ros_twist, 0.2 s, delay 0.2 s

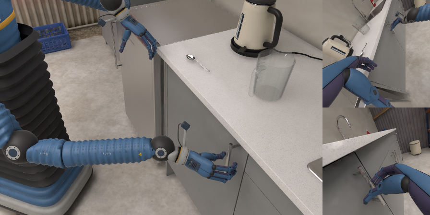R 1064 -99 758, 64 68 -36, 73 -69 0, 45, tips 15 11 144, 23 72 142, 6 72 142, -10 73 137. L 598 209 921, 0 0 -100, -100 0 0, 116, tips 15 27 139, 23 -111 142, 6 -111 142, -11 -111 137. Camera 1102 -848 1595, -27 72 -64, 94 34 -1

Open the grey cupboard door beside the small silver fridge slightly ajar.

right_twist: {linear: {x: 0.004, y: -0.004, z: 0.000}, angular: {x: 0.00, y: 0.00, z: 0.00}}
right_gripper: {position: 0.034}
right_thumb: {thumb_x: 0.000, thumb_y: 0.015, thumb_z: 0.000}
right_index: {index_x: 0.000, index_y: -0.015, index_z: 0.000}
right_middle: {middle_x: 0.000, middle_y: -0.015, middle_z: 0.000}
right_ring: {ring_x: 0.000, ring_y: -0.015, ring_z: 0.000}
left_twist: {linear: {x: 0.000, y: 0.000, z: 0.000}, angular: {x: 0.00, y: 0.00, z: 0.00}}
left_gripper: {position: 0.116}
left_thumb: {thumb_x: 0.000, thumb_y: 0.000, thumb_z: 0.000}
left_index: {index_x: 0.000, index_y: 0.000, index_z: 0.000}
left_middle: {middle_x: 0.000, middle_y: 0.000, middle_z: 0.000}
left_ring: {ring_x: 0.000, ring_y: 0.000, ring_z: 0.000}
